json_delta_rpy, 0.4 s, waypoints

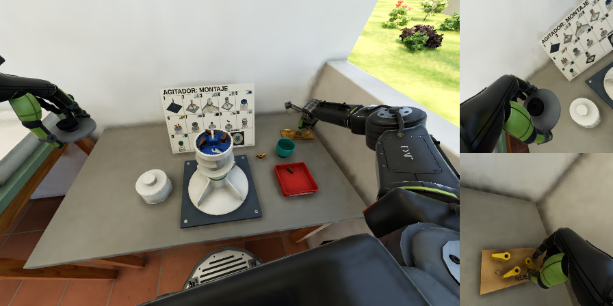R 606 -542 29, 0 0 -100, 66 -75 0, 10, tips 15 29 124, 15 64 126, 7 44 74, -10 40 66, -22 39 60. L 435 256 360, 0 0 -100, -98 17 0, 80, tips 15 -2 124, 21 -98 126, 4 -97 125, -12 -94 121, -28 -95 107. Camera 97 -20 583, 62 -16 -77, -25 -97 0

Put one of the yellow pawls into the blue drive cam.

{"right": {"position": {"x": -0.3, "y": -1.8, "z": -11.2}, "rotation": {"roll": -0.1, "pitch": 0.0, "yaw": 0.0}, "thumb": {"thumb_x": 0.1, "thumb_y": 0.0, "thumb_z": 0.0}, "index": {"index_x": -0.2, "index_y": -0.3, "index_z": 0.0}, "middle": {"middle_x": 0.0, "middle_y": 0.0, "middle_z": 0.1}, "little": {"little_x": 0.1, "little_y": 0.0, "little_z": 0.1}}, "left": {"position": {"x": -0.3, "y": -0.2, "z": 0.3}, "rotation": {"roll": -0.1, "pitch": 0.0, "yaw": 0.0}, "grip": 0.68, "thumb": {"thumb_x": 1.1, "thumb_y": -22.7, "thumb_z": -1.0}, "index": {"index_x": -0.9, "index_y": 6.0, "index_z": 0.9}, "middle": {"middle_x": 1.1, "middle_y": 10.2, "middle_z": -0.1}, "ring": {"ring_x": 0.0, "ring_y": 0.2, "ring_z": 0.0}, "little": {"little_x": 0.0, "little_y": -0.9, "little_z": 0.1}}}
